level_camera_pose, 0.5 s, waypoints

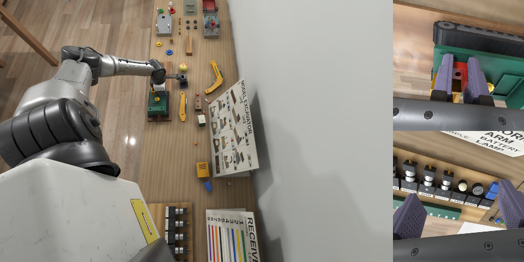R 30 726 -314, -1 100 -2, 50 -1 -86, 94. L -189 834 560, 0 100 0, 5 0 -100, 17. Base. Head 61 69. Camera 936, 0 93 36, 100 0 0
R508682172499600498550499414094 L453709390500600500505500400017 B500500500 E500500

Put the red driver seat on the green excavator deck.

R508682172499600499550499414094 L453710390500600500505500400036 E499500
